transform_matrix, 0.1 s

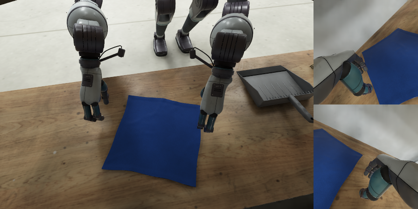R 724 -462 67, 0 0 -100, 93 -36 0, 50, tips 21 23 153, 30 93 154, 6 93 155. L 830 -96 67, 0 0 -100, -93 36 0, 49, tips 22 -23 153, 30 -93 154, 6 -93 154. Camera 1098 -311 607, -55 9 -83, 18 98 -1
right matrix: 0.358 0.934 -0.003 0.724 0.934 -0.358 0.003 -0.462 0.001 -0.004 -1.000 0.067; gripper: 0.050; thumb: 0.021 0.023 0.153; index: 0.030 0.093 0.154; middle: 0.006 0.093 0.155
left matrix: -0.358 -0.934 0.000 0.830 -0.934 0.358 0.002 -0.096 -0.002 0.001 -1.000 0.067; gripper: 0.049; thumb: 0.022 -0.023 0.153; index: 0.030 -0.093 0.154; middle: 0.006 -0.093 0.154

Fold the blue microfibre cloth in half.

right matrix: 0.358 0.934 -0.004 0.737 0.934 -0.358 0.002 -0.461 0.001 -0.004 -1.000 0.066; thumb: 0.022 0.023 0.153; index: 0.030 0.094 0.154
left matrix: -0.358 -0.934 0.000 0.841 -0.934 0.358 0.002 -0.101 -0.002 0.001 -1.000 0.066
